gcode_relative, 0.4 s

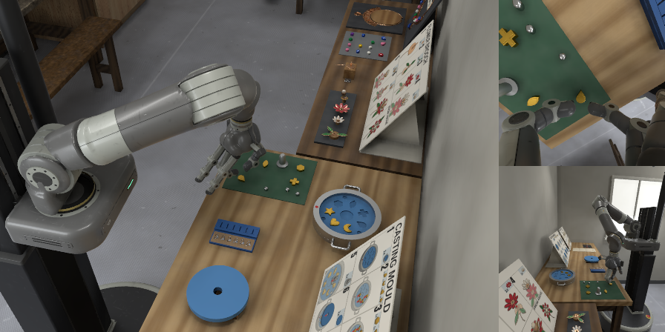R 367 376 34, -2 -3 -100, -68 -74 4, 19, tips 0 -22 158, 30 124 157, 0 20 160, -30 123 158. Camera 658 -706 1122, -17 70 -69, 97 23 -1

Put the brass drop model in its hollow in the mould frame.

G91 G1 X-1.3 Y0.3 Z-3.3 A0.0 B0.2 C-0.5 S18.7
